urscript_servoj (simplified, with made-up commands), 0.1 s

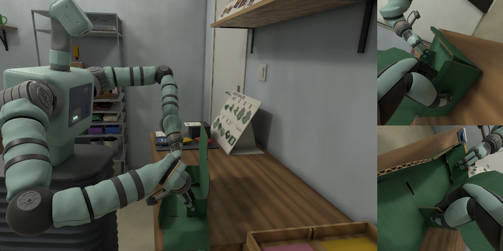R joints 30 53 -24 102 100 -69 -56, 505 -220 837, 45 3 -89, -6 100 1, 0, tips 13 33 104, 18 42 105, 4 43 105. L joints 99 42 -113 107 25 -17 57, 466 -12 845, 32 -9 -94, -7 99 -12, 22, tips 13 -23 103, 17 -58 105, 4 -58 104. Torso joints 230. Camera 490 -896 1276, 0 96 -27, 100 1 2
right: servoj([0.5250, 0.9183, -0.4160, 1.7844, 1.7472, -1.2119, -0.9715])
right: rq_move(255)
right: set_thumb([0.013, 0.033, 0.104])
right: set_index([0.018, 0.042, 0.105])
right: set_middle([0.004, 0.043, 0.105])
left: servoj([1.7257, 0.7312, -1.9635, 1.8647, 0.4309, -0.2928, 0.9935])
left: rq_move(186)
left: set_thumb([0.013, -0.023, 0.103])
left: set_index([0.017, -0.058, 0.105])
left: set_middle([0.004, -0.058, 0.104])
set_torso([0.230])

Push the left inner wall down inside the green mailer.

right: servoj([0.5271, 0.9147, -0.4189, 1.7758, 1.7481, -1.2137, -0.9757])
right: rq_move(254)
right: set_thumb([0.018, 0.060, 0.090])
right: set_index([0.016, 0.024, 0.095])
right: set_middle([0.004, 0.036, 0.101])
left: servoj([1.7257, 0.7287, -1.9641, 1.8615, 0.4313, -0.2907, 0.9933])
left: rq_move(182)
left: set_thumb([0.014, -0.022, 0.104])
left: set_index([0.018, -0.057, 0.105])
